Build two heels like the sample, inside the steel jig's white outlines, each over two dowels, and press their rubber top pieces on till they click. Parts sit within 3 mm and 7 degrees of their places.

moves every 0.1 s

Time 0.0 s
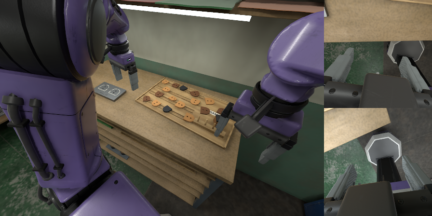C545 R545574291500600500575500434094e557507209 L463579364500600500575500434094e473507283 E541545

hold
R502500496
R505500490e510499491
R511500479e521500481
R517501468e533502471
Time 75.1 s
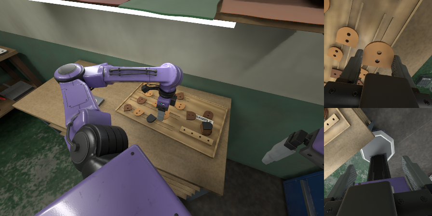C551 R562572263500600500565500424094e572509180 L495628344487599495477492403059e419578339 E550551

L412502527501477499500
L411501528502473500500
L410500529502469500500e461521431
L410500529502466500500e468506437
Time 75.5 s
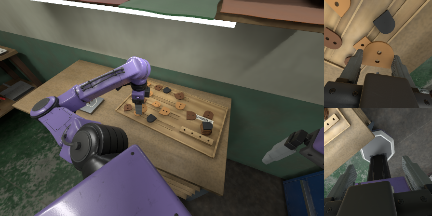C551 R562572263500600500565500424094e572509180 L468628353492599494504494400059e402594316 E550551

L410500529502464500500e475499444
L411500529503462499500e481494452
L411501528504460499500
L412502527504459500500
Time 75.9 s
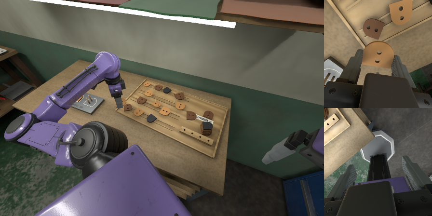C551 R562572263500600500565500424094e572509180 L440629362497600493543495410059e395593300 E550551

L416501525504460500500
L421501524504462500500e499505487
L429501522504466501500e501507494
L436501521503470501500
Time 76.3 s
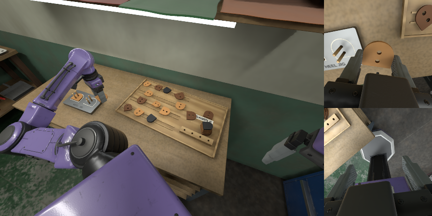C551 R562572263500600500565500424094e572509180 L415629370500600496577498436059e394594294 E550551

L444502518503475501500
L451503516502479501500
L461506512502484501500
L470508509502488501500e503508505
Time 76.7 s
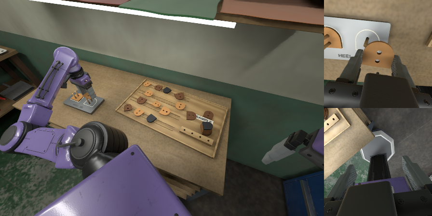C551 R562572263500600500565500424094e572509180 L398630376500600498590499457059e395595296 E550551

L481509506502492501500
L489509504
hold
hold
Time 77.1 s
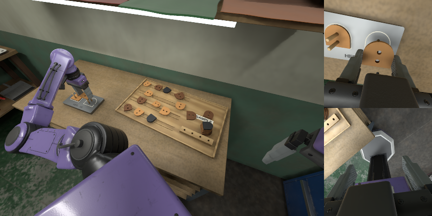C551 R562571263500600500565500424094e572509180 L394632378500600500593500463059e395597296 E550551

hold
hold
L500503500
L500505500499500500500
L499505500
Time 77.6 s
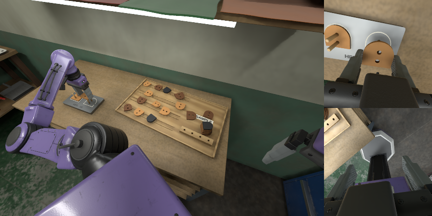C551 R562571263500600500565500424094e572509180 L393633378499600500593501463059e396598296 E550551

L499504500
L500504500
L500504500
L501504500
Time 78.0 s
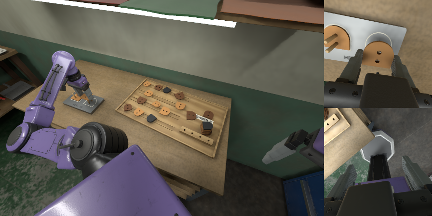C551 R562571263500600500565500424094e572509180 L393635378499600499593500463059e396598296 E550551

L500504500
hold
L500502499
hold
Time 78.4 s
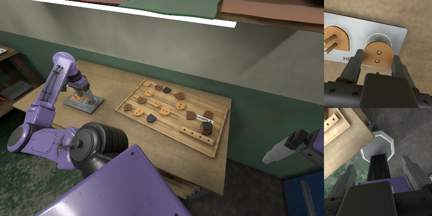C551 R562571263500600500565500424094e572509180 L393636378499600499593500463059e396599296 E550551

hold
hold
L500507500
L500515500e504510500
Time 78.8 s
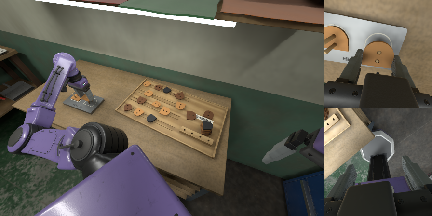C551 R562571263500600500565500424094e572509180 L393637378499600499593500463059e396599296 E550551

L500523500e506516499
L501526500
L501522500
L501515500500501501514
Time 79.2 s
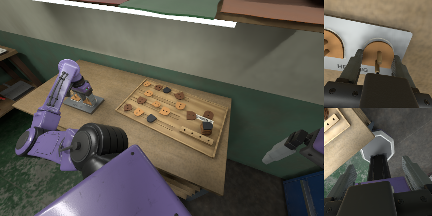C551 R562571263500600500565500424094e572509180 L393645377499600499593500463061e398604296 E550551

L501507500500501500512
hold
L500501500500500500500
hold
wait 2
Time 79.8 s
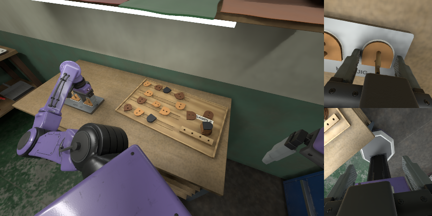C551 R562571263500600500565500424094e572509180 L393646378499600499593501463071e398605296 E550551

L500492499
L500483499
L500469499e494484501
L503460499e493480503
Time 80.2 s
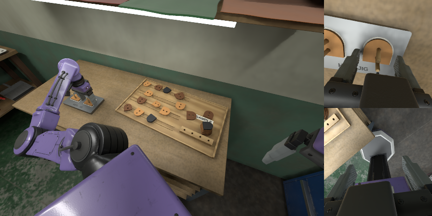C551 R562571263500600500565500424094e572509180 L393642377499600499593501463071e397602296 E550551

L515462501500503500500
L531471503500506500506
L553482507500512500500
L571491510500518500500e502491518
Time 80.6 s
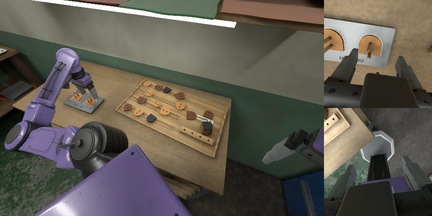C551 R562571263500600500565500424094e572509180 L401631378499600499591501458077e395596298 E550551

L583497511500524500500e506495525
L588500510500529499500e510497532
L589499510500534499500e512495536
L589498509500539499500e516494541
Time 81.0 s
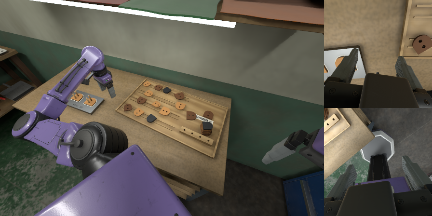C551 R562572263500600500565500424094e572509180 L428631382498600500574501433077e397594306 E550551

L589498510500544499500
L589499510500548499500
L589499511500552499500
L589499510500555499500
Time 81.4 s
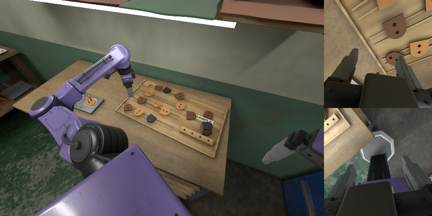C551 R562572263500600500565500424094e572509180 L456631385499600500532500405077e405591322 E550551

L589499511500559499500
L588499511500561499500
L588500512500562499500
L588500513500563498500
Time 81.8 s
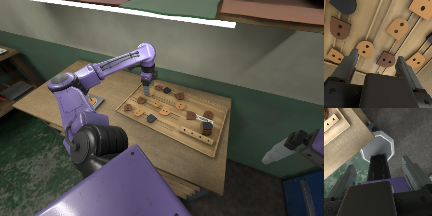C551 R562572263500600500565500424094e572509180 L484631388499600499467499405077e418578339 E550551

L588501513501562498500
L586503513501560498500
L578506511501551498500
L567508509501542498500
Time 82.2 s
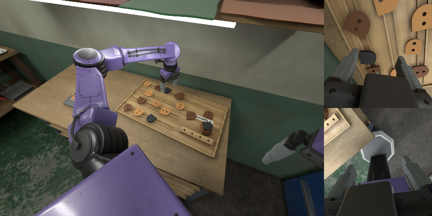C551 R562572263500600500565500424094e572509180 L511632392499600499416499445077e441564350 E550551

L549508506501529498500
L532506504501518499500
L517504502501509499500
hold
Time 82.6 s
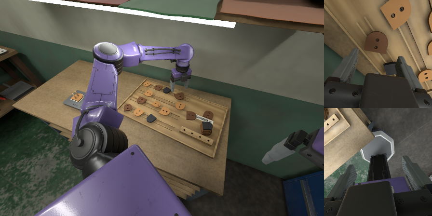C551 R562572263500600500565500424094e572509180 L524634394499600500405499469077e454562352 E550551

hold
hold
hold
hold
L500507501500500500494
